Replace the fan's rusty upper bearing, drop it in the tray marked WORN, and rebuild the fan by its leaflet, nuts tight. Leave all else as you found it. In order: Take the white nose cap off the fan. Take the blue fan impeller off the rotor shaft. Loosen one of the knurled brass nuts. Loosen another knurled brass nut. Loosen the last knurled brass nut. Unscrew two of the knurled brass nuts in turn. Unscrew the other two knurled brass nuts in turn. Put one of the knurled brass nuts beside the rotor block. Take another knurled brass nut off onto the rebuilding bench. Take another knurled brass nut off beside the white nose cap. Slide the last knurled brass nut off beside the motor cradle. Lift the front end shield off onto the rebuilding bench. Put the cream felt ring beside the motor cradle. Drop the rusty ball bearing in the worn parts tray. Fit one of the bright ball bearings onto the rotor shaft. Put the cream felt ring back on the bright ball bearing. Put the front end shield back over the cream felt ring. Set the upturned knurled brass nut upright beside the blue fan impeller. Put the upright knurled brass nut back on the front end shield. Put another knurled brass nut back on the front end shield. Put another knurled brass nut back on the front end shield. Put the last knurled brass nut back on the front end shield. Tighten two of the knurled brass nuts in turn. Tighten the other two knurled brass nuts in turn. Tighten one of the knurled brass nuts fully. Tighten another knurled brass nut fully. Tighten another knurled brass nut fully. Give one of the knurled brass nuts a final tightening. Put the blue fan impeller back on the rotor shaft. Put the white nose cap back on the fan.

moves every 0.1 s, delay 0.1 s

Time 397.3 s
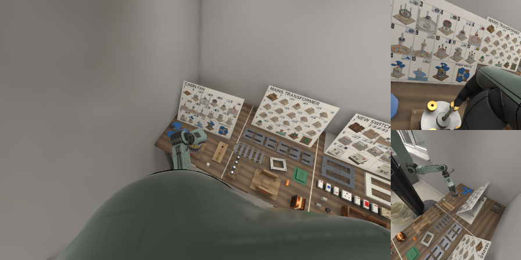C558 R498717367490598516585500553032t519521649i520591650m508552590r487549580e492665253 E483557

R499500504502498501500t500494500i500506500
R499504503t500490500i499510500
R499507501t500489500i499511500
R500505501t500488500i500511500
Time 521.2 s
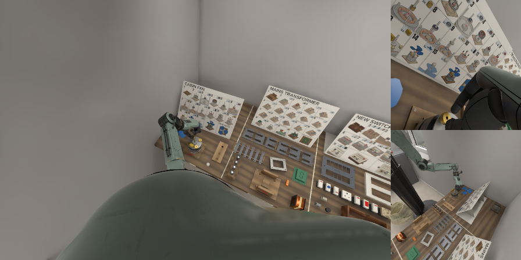C558 R495721379521596481575497567006t519538649i521574650m508553589r487548579e483656283 E483557

Rt500496500
hold
R500501500500496500500
R500502500500491500500
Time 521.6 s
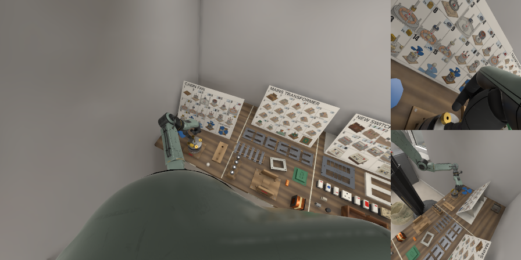C558 R495721379521596482574497567013t519533649i521579650m508553589r487548579e484656283 E483557

R499503499500486500500
R499503500500481500500
R499506499500484500500
R499510499501492500500t500501500i500499500
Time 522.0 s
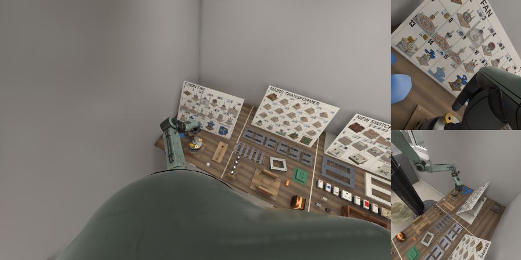C558 R495722379525596486557497582014t519533649i521579650m508553589r487548579e486659277 E483557

R500509500501497500500t500505500i500496500
R500505500t500506500i500495500
Ri501495500
Rt502506500i501495500
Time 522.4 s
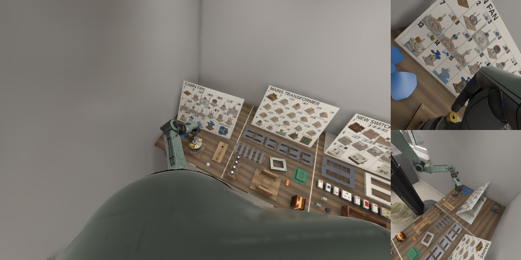C558 R494725379525596488553497585009t518535649i521575650m508553589r487548579e487660275 E483557

Rt502507498i501493498
Rt504520494i503481493m500500497r500500497
Rt505531488i505471487m500500496r500500496
Rt506534486i506469486
R501502500500507500500t506534486i505469486m500500496r500500497
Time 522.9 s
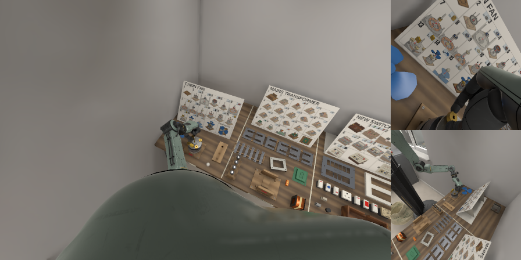C558 R494725379525596488553497585006t518538648i522572650m508553587r487548577e486660275 E483557

R501501501500517500500t506533487m500500496r500500497
R501501501500524500500m500500496r500500497
R501501501500526500500t509533487m500500496r500500497
R501501501499525500500t509531488i504473488m500500496r500501497
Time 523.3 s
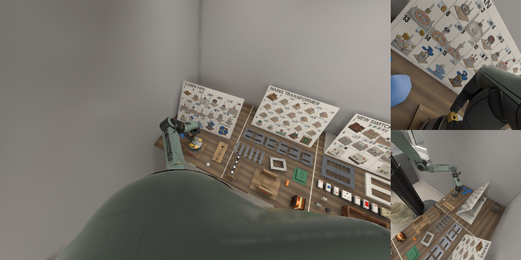C558 R494725379522596484570496572005t515538648i522571650m508553582r487548573e484657281 E483557

R502501500499525500500t510528490i503476490r500501497
R501500500499519500500t511526491i503478491m500500497r500501497
R500500500t512528490i503477490m500501497
Rt512525492i503480493r500501498
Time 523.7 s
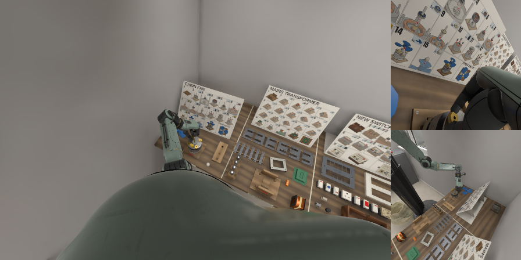C558 R494725379515596477590496543005t513538648i522571649m508553578r487549570e481650294 E483557

R499500500500500500500t513528490i503477491r500502499
Rt514531488i505474489
Rt513534487i505470487
R499500500500495500500
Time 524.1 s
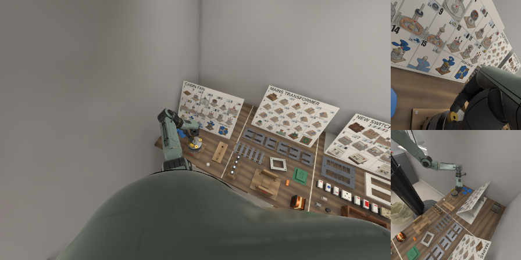C558 R495725379515596477591496542005t514539648i522571650m508554576r487551568e480650295 E483557

R499500499500486500500t512532487i505472488
R500500499500486500500t506516495i501486495
R500501499t498500500i498500500
Rt497499500
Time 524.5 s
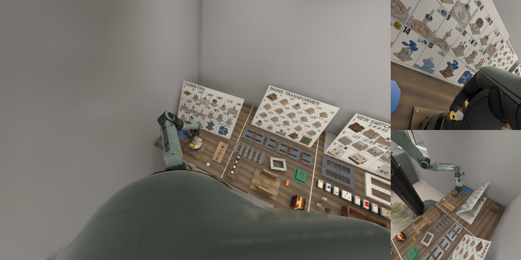C558 R495725379518596479584496555006t517538648i524572650m508554576r487552568e482653290 E483557

Rt498499500i499500500
Ri500500499
Rt500499499i499501499
Rt501495499i499504499m500500501r500499501
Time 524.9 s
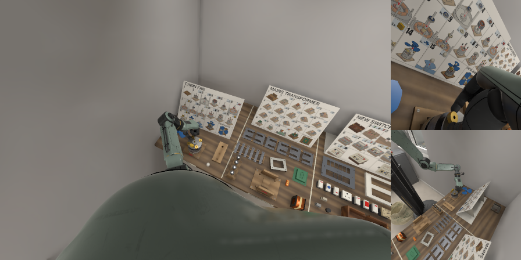C558 R495725379518596479583496556009t514536648i521574650m508554576r487552568e482653289 E483557

Rt503495500i499506500m500499506r500498506
Rt505495501i499506500m500499505r500497508
Rt506497501i500502500m500499509r500498508
R499500500500491500500t506497501i500499500m500500505r500499506
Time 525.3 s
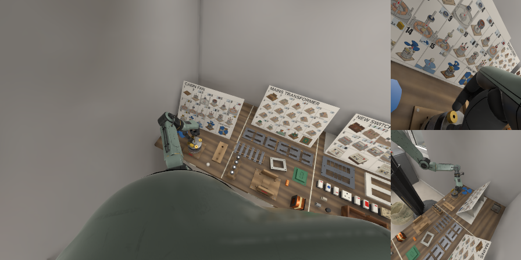C558 R495725379518596479583496556014t515533648i520580650m508553580r487549573e482653289 E483557

R499499500500478500500t506498501m500501505
R499500498500470500500t505499501m500500503r500500502
R499502497501468500500t503498501i500502500m499500504r500500501
R500503498501476500500t498502500i500498500r500500501
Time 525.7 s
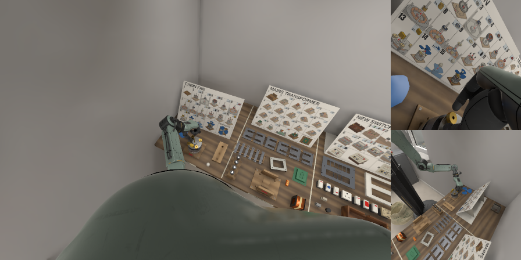C558 R494725379523596484565497576016t522532648i520579650m508553586r487548579e485658279 E483557

Rt496504500i500497500
Rt496499500m500500501
Ri500496500
hold
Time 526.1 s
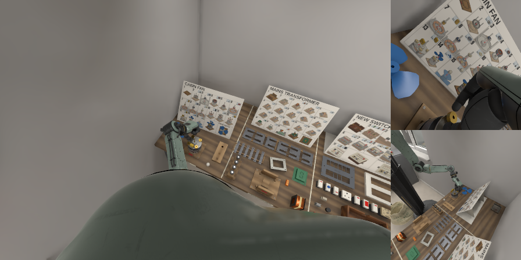C558 R494725379526596490547497588013t521533649i521578650m508552589r487548580e487661273 E483557

Ri500496500
Ri501496500
Ri500496500
Rt500503499i501498499
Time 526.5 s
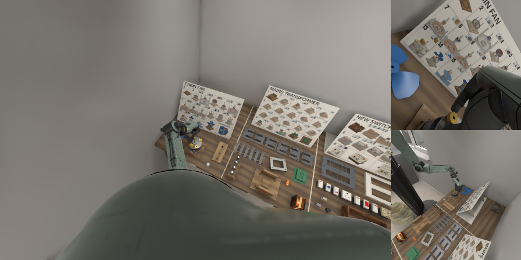C558 R494725379525596490548497588012t520532648i521574650m508552589r487548580e487661273 E483557

Rt500507499i501495498m500500498r500500498
Rm500500497
Rm500500497r500501497
Rt500506499m500500498
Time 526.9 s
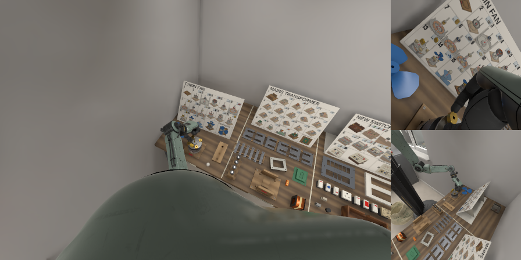C558 R494725379525596490548497588011t520532648i522573650m508553588r487548578e487661273 E483557

hold
Rm500500499r500500499
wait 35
R502502500500507500500
R502502501500518500500
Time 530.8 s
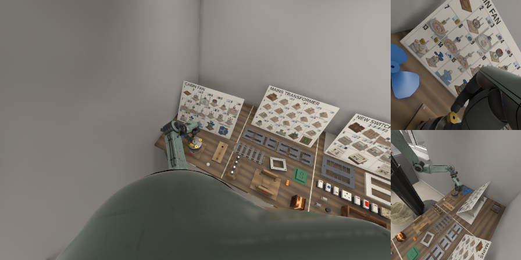C558 R494725379525596490548497588011t520533649i522573650m508553586r487549576e487661273 E483557

R501502502500526499500t500505499i500494499
R500502501500528499500t502505499m500500499
R501501501500528499500t503507499i500493499r500500499
R502501500500528499500t505507499i501492498m500500498
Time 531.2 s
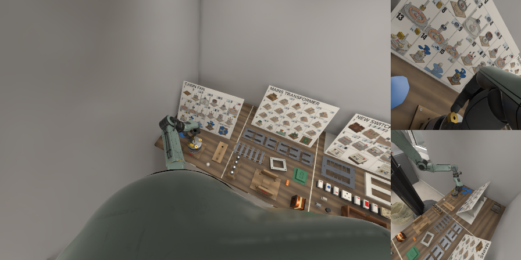C558 R494725380520596482574497567008t517536648i521572650m508553586r487549576e483656284 E483557

R501501499499521500500t504508498
R500501500499510500500t506511498i502488497r500500499
hold
Rt506513497i502487496m500500499r500500498
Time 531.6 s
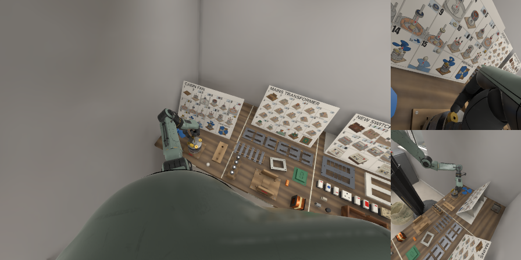C558 R494725379514596476591497542007t517536648i522572650m508553584r487549575e480649295 E483557

Rt506514497i502486495
R500501500500504500500
R500501500500510500500t507516496i502484494m500500498r500501499
R500501500500510500500
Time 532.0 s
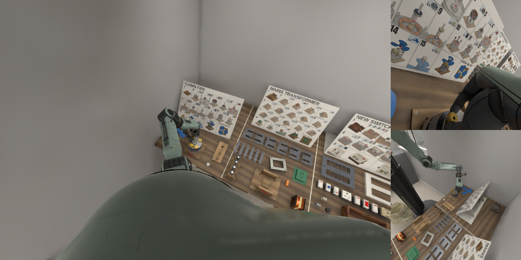C558 R495725380514596476592496540006t517537648i522571650m508553583r487549573e480649297 E483557

R500501500500506500500t508518495i502483494
Rt508519494i502482493m500500499r500500499
R499501499500500500500t509520494m500500499
Rt509521493i503481492
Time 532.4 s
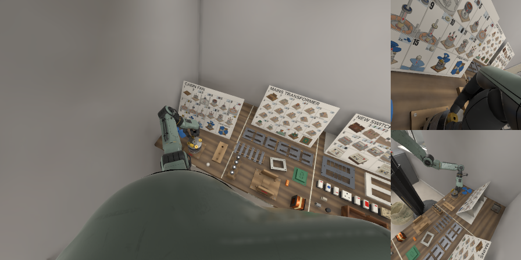C558 R495725380512596475595496530006t516537648i521571650m508553581r487550572e480646300 E483557

R499501498500495500500t509522493i503480492m500500499r500500499
R499501498500488500500m500500499
R500501497500488500500t504510498i502490497
R500501497500494500500t498500500i500499500m500500501r500500501
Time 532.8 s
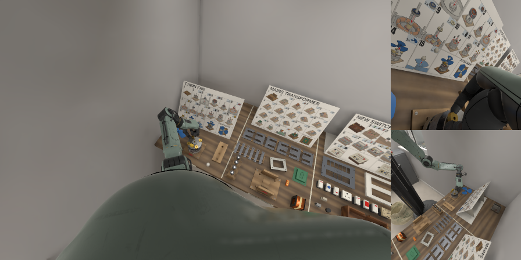C558 R495725379514596476591497541006t519537648i521571650m508553580r487550571e480649296 E483557

Rt497499500i500500499m500500501
Rt498499500i499500500
Rt500499500
Rt500498500i500501500
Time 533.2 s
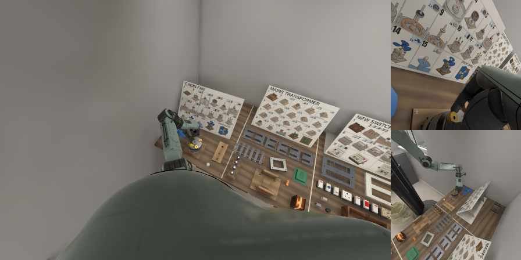C558 R495725379515596477590497543008t517536648i521574650m508553581r487550572e481650294 E483557

Rt500495500i500502499
Rt500494500i500502499
Ri500502499
Rt500495500i500501500
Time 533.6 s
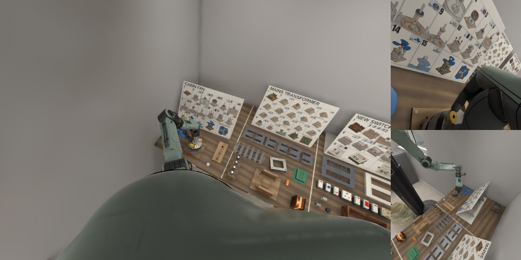C558 R495725379515596477590497543013t516533648i521576649m508553581r487550572e481650294 E483557

R500500500500493500500
R499499500500483500500
R499499499500477500500i500499500
R499499499501476500500t501502501i499501501m500500502r500499502
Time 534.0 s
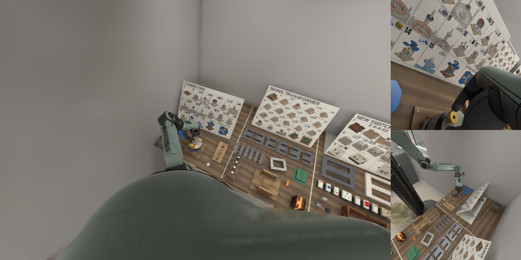C558 R495725379518596479582497558017t516529648i521576649m508553581r487550572e482653289 E483557

R499500499501476500500t502504501i499502501m500498504r500499505
R499501499501476500500t503500501m500500506r500499508
R500502499501482500500t502502500i500497500m500500507
Rt502505500i501494500r500500503
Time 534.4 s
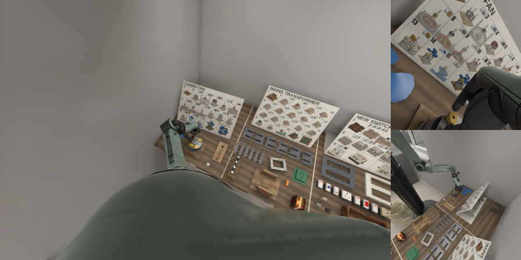C558 R494725379525596487556497583015t518531649i520578650m508552586r487549578e486659277 E483557

Ri501494500
R501502500500500500500i501494500
Rt501504499i501495498
Rt501507498i501492497m500500498r500500498
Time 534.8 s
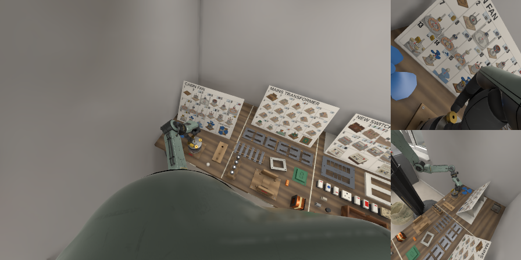C558 R494725379525596488553497585011t519533649i521574651m508552589r487549580e487660274 E483557

Rm500500497r500500497
Rt501507498m500500497
Rt501506499i501492498m500500497r500500498
Rt501507499i501491498r500500498
R500502500500507500500t501508499m500500498
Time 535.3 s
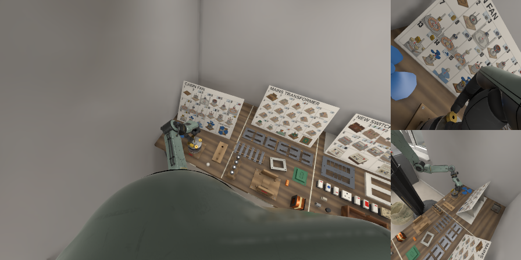C558 R494725379525596488553497585008t519536648i521572650m508553586r487549577e487660274 E483557

R500502501500518500500t502509498i502489497m500500498r500500498
R500502501500525499500
R500502501499526499500t504511497i502487496r500501499
R501501501499526500500
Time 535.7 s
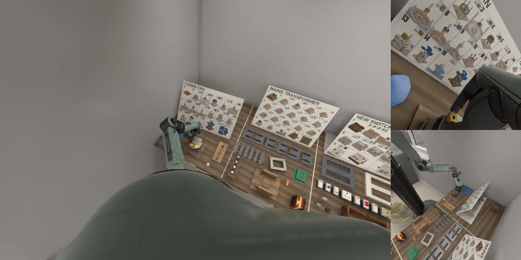C558 R494725379522596484570496571007t517536648i522572650m508553584r487549575e484657282 E483557

R501501501500526500500t506513497i502486495m500500499r500501499
R500501500500520500500
Rt507515496i502485495m500500498r500500499
Rt508516496i502484495r500500499
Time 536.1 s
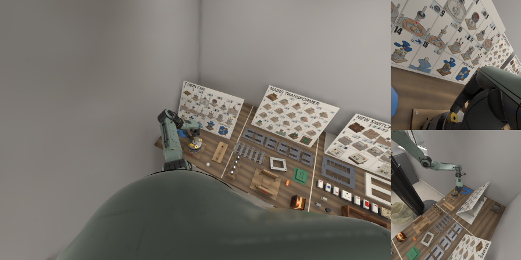C558 R495725380515596477590496543006t515537648i522571650m508553583r487550574e480650295 E483557

R499500499
R499500499500501500500t509518495i503482493m500500499r500500499
hold
Rt509519494i503480492m500500498r500500498
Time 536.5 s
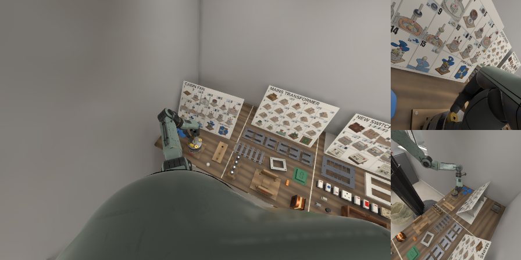C558 R495725379514596477591496541006t516537648i522571650m508553582r487550573e480649295 E483557

R499501499500495500500t509521493i503480492
R499501499500488500500
R499501498500488500500t504510498i501490497
Rt498500500i499500500m500500501r500500501
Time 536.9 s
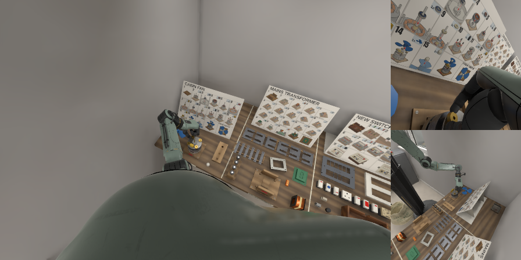C558 R495725379516596478587497549006t518537648i523571650m508553580r487550571e481651292 E483557

R500502500t497499500
Rt498498500i500500499
hold
Rt500498500i500501499
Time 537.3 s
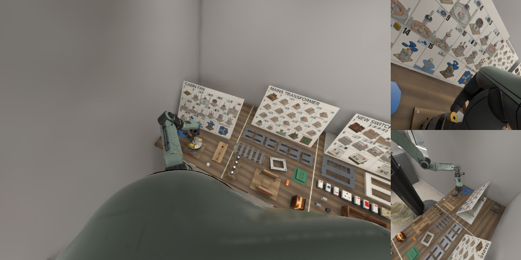C558 R495725379517596479585496553008t516536648i522573650m508553581r487550572e482653290 E483557

Rt500495500i500503500
R500502499t500494500
hold
Rt500494501
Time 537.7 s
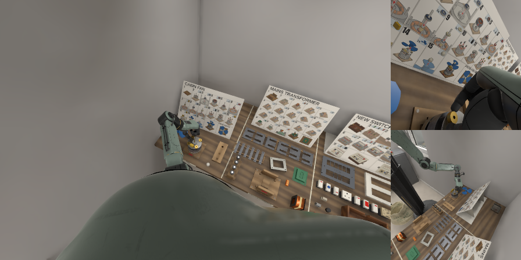C558 R495725379517596479585496553011t516534647i522576650m508553581r487550572e482653290 E483557

R500500499500494500500
R499500499500484500500i500499500
R499500499500478500500t501497501
R499500498500477500500
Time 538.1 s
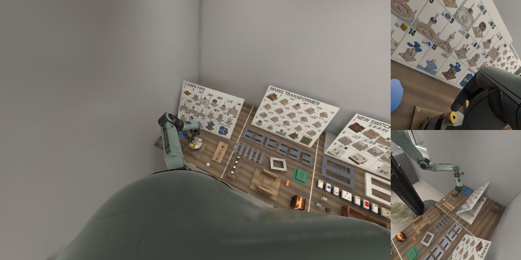C558 R495725379519596480579497562015t516530648i522576650m508553581r487550572e483655286 E483557

R500501499500477500500t501499500
R500502499501477500500t504499500i499501500m500500504r500499503
R500502499501483500500t503505500i499498500m499500509r500499508
Ri499497500
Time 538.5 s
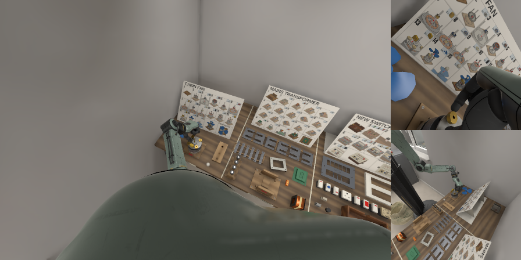C558 R494725379525596488553497585017t517529648i522576650m508553581r487550572e486660275 E483557

hold
Rt501505500i500501500
Rt501506500i500501500
hold
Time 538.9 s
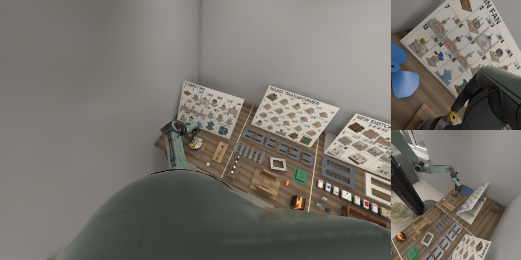C558 R494725379525596490547497588014t518531649i521574650m508553589r487549580e487661273 E483557

Rt501506500
Rt502502500i500499500
Rt502508498i501493498m500499498r500500499
Rm500499497r500500498
Rr500500497
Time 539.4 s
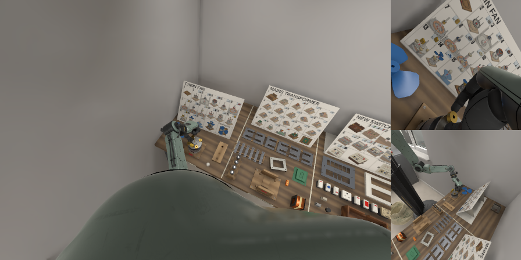C558 R494725379525596489547497588011t518534649i521574650m508553589r487549579e487661273 E483557

Rm500500498
Rt502506499i501494499m500500498r500500498
Rt502507498i501493498
R501502501500507499500t502508498i501492498m500500498r500500498
R501503501500518500500t502510498i501491497
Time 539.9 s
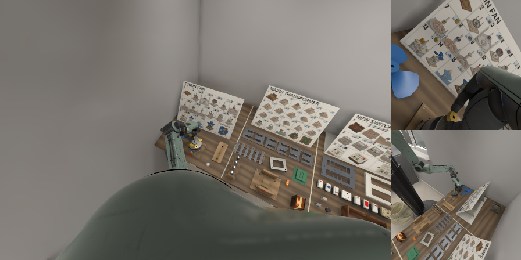C558 R494725379525596490547497588007t518537648i522573650m508552586r487549576e487661273 E483557

R500502502500525500500
R500502502500527499500t504511498i501489497m500500498r500500499
R501502502500528499500t506513497i501489497
R501502501500528500500
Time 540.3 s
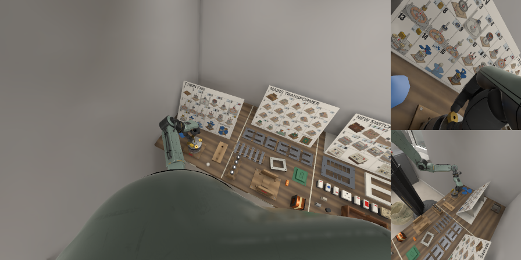C558 R494725379521596482573497568006t514537648i522572649m508552584r487549575e483656283 E483557

R501501500500521500500t509516496i501488496m500500499r500501499
R501501499499510500500i501487496m500500499
Rt509517495i502486495m500500498r500501498
hold
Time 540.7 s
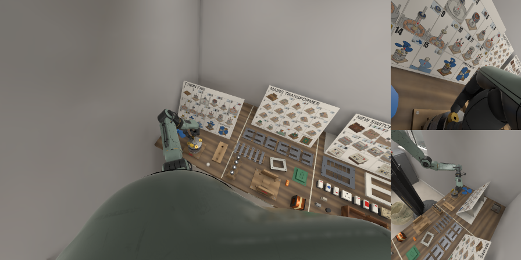C558 R494725380515596477590497544006t515537648i521572649m508553583r487550573e481650294 E483557

Rt509519494i503484494
R500502499500496500500
R499502499500488500500t508519494i502483494m500500499r500500499
R500501498500488500500t504509498i501492498
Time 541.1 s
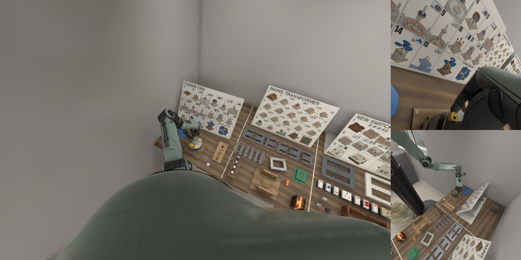C558 R494725380515596477589497546005t516538648i522572649m508553581r487550572e481651293 E483557

R501500498t499500500i500499500m500500501r500500501
R500500499500490499500t497499500i501500500m500500501r500500501
R499499499500478499500t498499500
R499499498500470500500i500501500
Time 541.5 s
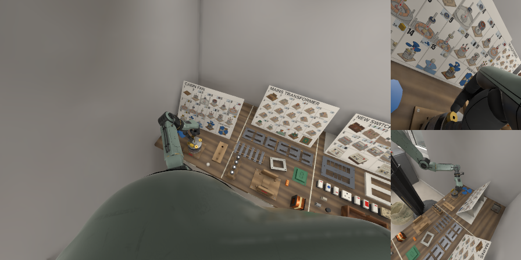C558 R494725379519596480580497560008t517536648i522573650m508553581r487550572e482654287 E483557

R500500497501468501500t503500500i499501500m500500503r500499503
R500500498501476500500t504514497i501488497m500500506r500498506
Rt505526492i503476491m500500503r500499502
R500501501501498500500t504533487i505467485m500500497r500501497
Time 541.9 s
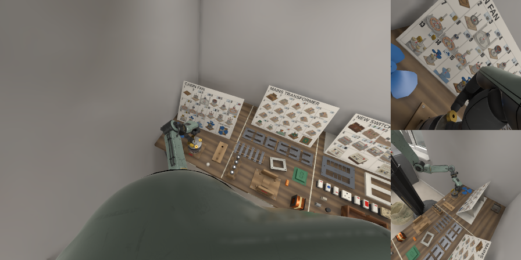C558 R494725379526596489549497587007t519537648i522574650m508552584r487549575e487661274 E483557

Rt503528489i504472488m500500496r500500497
R500501501500507500500t504525492i504477491m500500496r500500497
R500501502500518500500t504527490i500474489m500500496r500501497
R502500503500525500500t506528489i493479490r500501497
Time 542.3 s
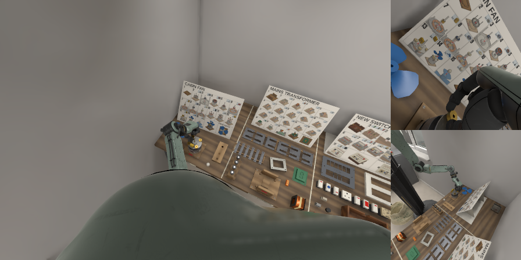C558 R494725379525596489551497586000t517541647i533566648m508553582r487549573e487660274 E483557

R503500502500528500500t509529488i497477488m500500497r500501497
R504500503500528500500t510529489i495482491m500501497r499501497
R505499504499528500500i498493497
R504499502499521500500i501491496r500501498
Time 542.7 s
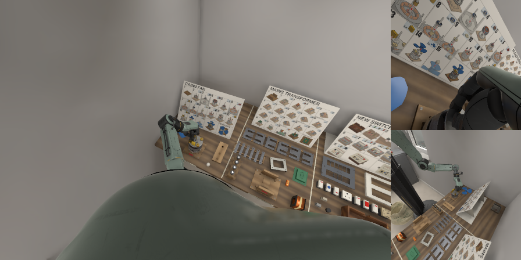C558 R494725379519596481580497560000t515555642i526551641m508553578r487550569e483655287 E483557

Rt509517493i501490495r500501499
Rt509518493i501489494
Rt508487506i497517508m500499513r500497512
Ri497515508
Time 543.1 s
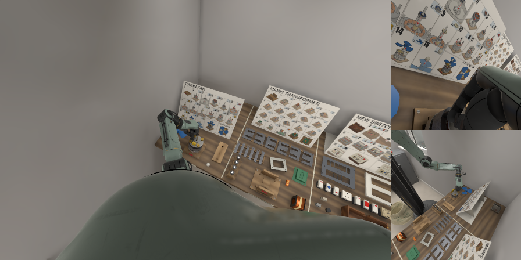C558 R494725379515596477590497544000t512556643i525550642m508554576r486552567e481650294 E483557

Rt508488505i497513507
Ri497511506
Rt510505500i499506502m500500499r500500499
R503502500500501499500t511518494i501495496m500500496r500500497
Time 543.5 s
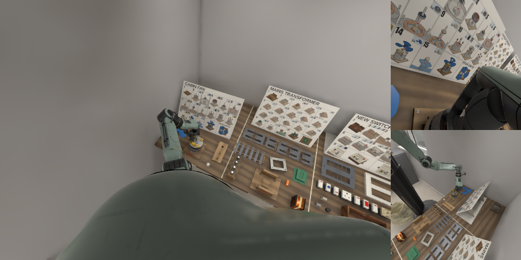C558 R494725380515596477590497544000t511550646i525550645m508553589r486548579e481650294 E483557

Rt511528488i503486490r500500496
Ri503487491m500500496r500500496
Rt512526489m500500496r500500497
Ri503487492m500500496r500500497
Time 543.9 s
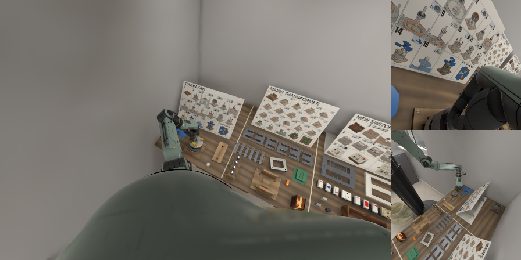C558 R494725380515596477590496544000t511553645i525548643m508553585r486548575e481650295 E483557

Rm500500496r500501497
R502501500t508491504i497515507m500500507r500500506
R500501500t509499502i498511505
R499501500t510512496i500499499m500500504r500500503
